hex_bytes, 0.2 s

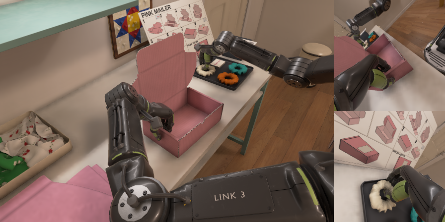R 180 570 1024, -4 99 15, -24 -15 96, 25, tips 16 31 122, 21 73 125, 4 70 124, -13 68 121, -27 70 109. L -12 539 535, 4 100 4, -73 6 -68, 13, tips 16 -33 125, 20 -61 126, 4 -60 125, -12 -60 122, -27 -59 109. Base. Camera 596, 0 64 77, 100 0 0

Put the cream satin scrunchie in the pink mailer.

80A7FF807800800800CF17FD8038068017EF8038007EC80A800800800800800800800800800800800800CDC7F483980180E7D17FF8007C48008007C48018067BE800800800800
